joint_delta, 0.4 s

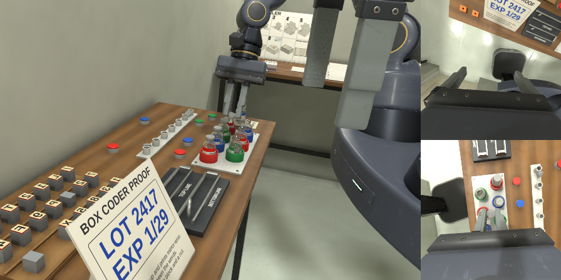R joints 38 26 29 123 -22 29 -69, 382 -204 95, 11 36 -93, 97 -26 1, 18. L joints -19 -5 -19 113 -23 74 7, 328 292 282, 0 0 -100, 0 -100 0, 110. Torso joints 529. Camera 425 597 353, 0 -92 -38, -100 -4 9

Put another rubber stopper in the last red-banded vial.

R648514593539550473396497 L500501500501499498500500 T501
